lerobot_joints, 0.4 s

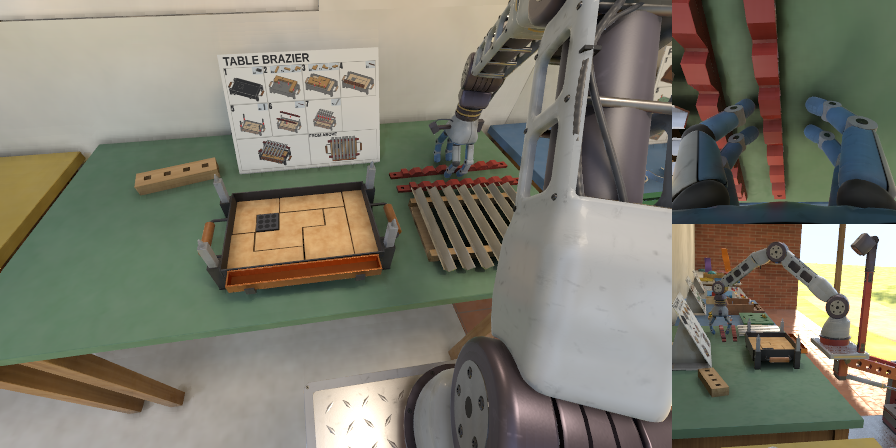R joints 21 47 83 0 50 -21, 908 -238 15, 0 0 -100, 100 0 0, 56, tips 18 -40 146, 18 32 147, -18 33 146, -18 -40 146. Torso joints 355. Base. Camera 308 179 503, 65 -9 -76, -14 -99 0
{"j1.pos": 21.3, "j2.pos": 46.9, "j3.pos": 82.7, "j4.pos": -0.2, "j5.pos": 50.4, "j6.pos": -21.4, "grip.pos": 44, "thumb_x.pos": 18.3, "thumb_y.pos": -39.8, "thumb_z.pos": 146.2, "index_x.pos": 18.4, "index_y.pos": 32.2, "index_z.pos": 146.5, "middle_x.pos": -18.4, "middle_y.pos": 32.6, "middle_z.pos": 146.3, "ring_x.pos": -18.4, "ring_y.pos": -39.9, "ring_z.pos": 146.3, "t1.pos": 355.0, "forward.pos": 0.0, "left.pos": 0.0, "turn_left.pos": 0.0}

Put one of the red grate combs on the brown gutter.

{"j1.pos": 21.6, "j2.pos": 45.7, "j3.pos": 85.3, "j4.pos": -0.2, "j5.pos": 49.1, "j6.pos": -21.7, "grip.pos": 43, "thumb_x.pos": 18.3, "thumb_y.pos": -34.9, "thumb_z.pos": 146.2, "index_x.pos": 18.4, "index_y.pos": 33.5, "index_z.pos": 146.5, "middle_x.pos": -18.4, "middle_y.pos": 33.9, "middle_z.pos": 146.2, "ring_x.pos": -18.4, "ring_y.pos": -36.1, "ring_z.pos": 146.3, "t1.pos": 355.0, "forward.pos": 0.0, "left.pos": 0.1, "turn_left.pos": 0.0}
